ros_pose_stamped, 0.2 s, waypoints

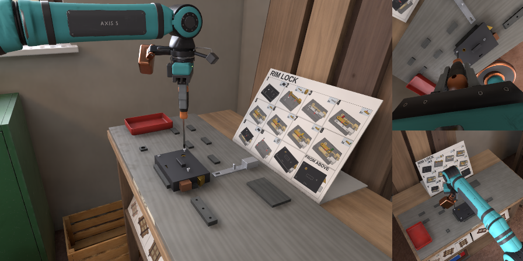R 750 35 214, 0 0 -100, -47 -88 0, 33. Camera 464 -708 478, 37 84 -41, 92 -40 0
pose: {position: {x: 0.7500, y: 0.0352, z: 0.2137}, orientation: {x: 0.970, y: -0.244, z: -0.001, w: 0.001}}
gripper: {position: 0.0328}

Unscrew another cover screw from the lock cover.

pose: {position: {x: 0.7493, y: 0.0362, z: 0.2135}, orientation: {x: 0.880, y: -0.475, z: -0.001, w: 0.001}}
gripper: {position: 0.0232}
